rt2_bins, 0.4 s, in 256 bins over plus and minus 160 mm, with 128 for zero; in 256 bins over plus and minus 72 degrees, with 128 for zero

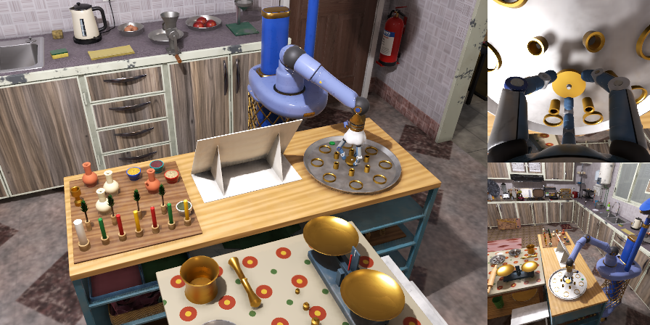R 583 75 34, 1 0 -100, 55 83 1, 49, tips 0 -30 146, 26 15 146, -32 18 146. Base. Camera 1953 -855 1176, -77 25 -59, 31 95 0

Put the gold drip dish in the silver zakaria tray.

0 128 128 120 128 128 128 194 128 128 128 128 128 128 128 128 128 128 128 128
